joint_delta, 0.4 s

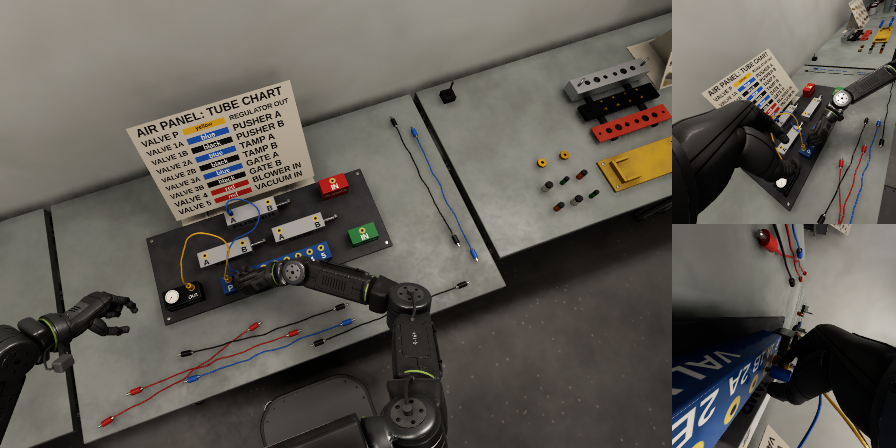R joints 44 26 -74 78 113 -22 -138, 542 38 62, 73 44 -53, -50 86 3, 13, tips 12 22 105, 13 57 106, 5 37 59, -8 34 51, -18 33 46. L joints 75 76 -58 117 112 -67 13, 433 219 379, -24 -35 -91, -82 57 0, 14, tips 12 -21 105, 13 -58 105, 5 -37 62, -8 -34 55, -18 -33 50. Torso joints 848. Base. Camera 186 -123 1220, 33 -11 -94, -34 -94 -1

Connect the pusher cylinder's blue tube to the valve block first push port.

R569512428521489509608501t500500500i500501500m500500503r500500502l500500501 L500500500499500500500500t500500500i500500500r500500500l500500500
